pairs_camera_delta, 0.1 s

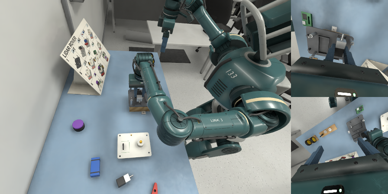R 88 -262 691, -12 65 75, -15 74 -66, 110. L -33 -13 733, -12 64 76, -99 2 -17, 27. Base. Camera 675, 12 -65 -75

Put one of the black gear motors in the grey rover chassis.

R: position x=+0 y=+0 z=+0 | L: position x=+0 y=+1 z=+2 rotation rx=-0.2 ry=+0.0 rz=+0.3 grip=-27 | base forward=+0 left=+0 turn_left=+0.0
